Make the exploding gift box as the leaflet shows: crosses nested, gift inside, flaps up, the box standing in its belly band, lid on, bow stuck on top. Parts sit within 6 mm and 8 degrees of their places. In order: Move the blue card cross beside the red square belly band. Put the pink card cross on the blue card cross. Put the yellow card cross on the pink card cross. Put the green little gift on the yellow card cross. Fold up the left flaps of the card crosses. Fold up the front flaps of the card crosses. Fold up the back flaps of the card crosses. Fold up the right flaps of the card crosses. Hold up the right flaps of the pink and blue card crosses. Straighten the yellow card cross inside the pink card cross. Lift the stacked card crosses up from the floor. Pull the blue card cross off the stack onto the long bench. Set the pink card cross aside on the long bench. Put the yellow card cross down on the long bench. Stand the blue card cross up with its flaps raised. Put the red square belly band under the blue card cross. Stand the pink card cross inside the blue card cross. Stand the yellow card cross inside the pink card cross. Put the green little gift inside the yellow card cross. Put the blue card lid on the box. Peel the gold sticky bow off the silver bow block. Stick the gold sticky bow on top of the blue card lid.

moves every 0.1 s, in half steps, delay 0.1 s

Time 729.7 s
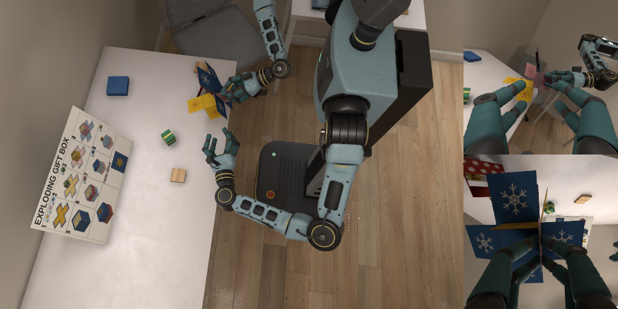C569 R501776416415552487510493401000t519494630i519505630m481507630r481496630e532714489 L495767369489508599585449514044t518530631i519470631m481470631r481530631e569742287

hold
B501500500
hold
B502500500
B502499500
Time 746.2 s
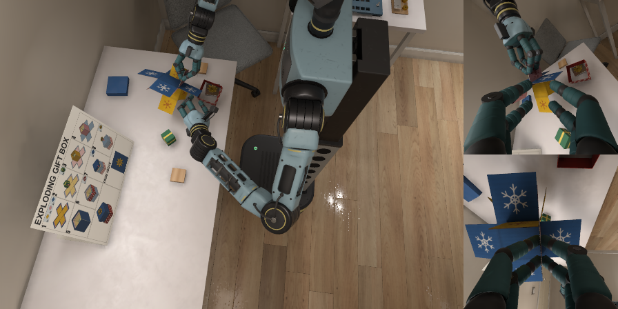C569 R461772433466579449591514460000t519494629i519505630m481507630r481496630e513676505 L472768400478537590568572486025t518521631i519479631m481479631r481521631e539743298

R494494503509474495500e509576551 L505498520488506534500
R495494507509472495500 L507498521486506534500
R491494507509472495500 L507498521486506534500
R489494508509472495500 L507498521486506534500
R489494506509472495500 L507498521489506536500
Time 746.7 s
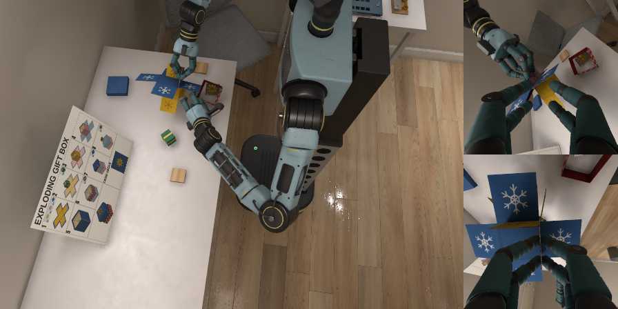C569 R459772434478583449597513478000t519494629i519505630m481507630r481496630e514687512 L472768404473539588549584477025t518521631i519479631m481479631r481521631e538743299

R491494505509472495500 L507498519489506536500
R491494505510472497500 L507498519488506534500
R491494505510472497500 L507498519486506534500
R489494506512472496500 L507500521486506534500
R489496506511474494500 L507500519487506536500
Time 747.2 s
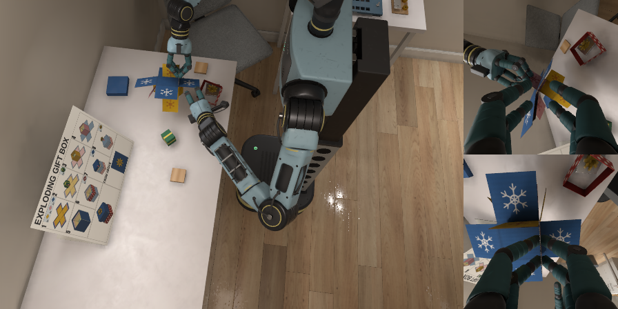C569 R456771435491587452599510499000t519494629i519505630m481507630r481496630e512692511 L473768408467539586526591468025t518521631i519479631m481479631r481521631e538745300

R489496506512476496500 L506498517488506532500
R490496503510478497500 L506498515490504530500
R494496503508482497500 L506498511491504523500
R496496503506488497500 L503500510494502517500
R500498502502492500500
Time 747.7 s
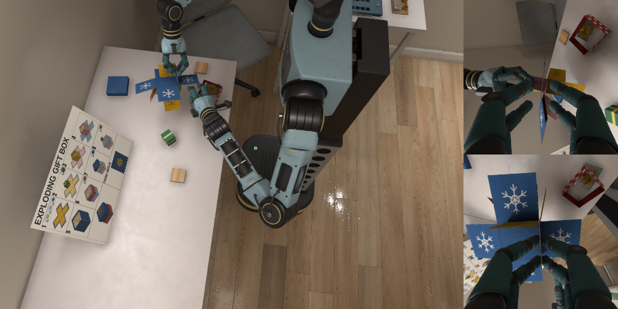C569 R454770436501591458599506516000t519494629i519505630m481507630r481496630e509694507 L473768411462538584505592460025t518521631i519479631m481479631r481521631e539748303

L503500504499500504500
hold
hold
hold
hold
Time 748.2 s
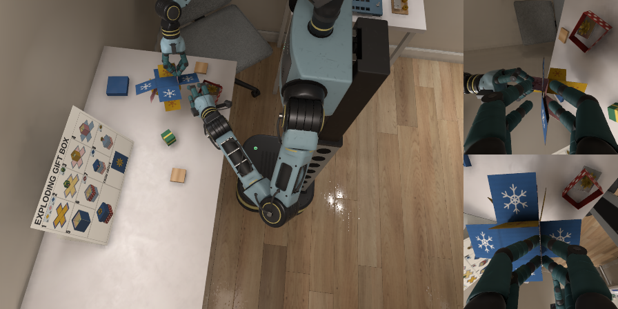C569 R454770436502591458598506518000t519494629i519505630m481507630r481496630e508695506 L473768412461538584502591459025t518521631i519479631m481479631r481521631e539749304

hold
hold
hold
hold
hold
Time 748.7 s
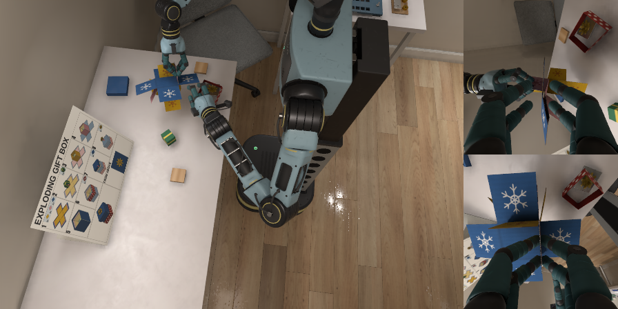C569 R454770436502591458598506518000t519494629i519505630m481507630r481496630e508695506 L473768412461538584502591459025t518521631i519479631m481479631r481521631e539749304

hold
hold
hold
hold
hold
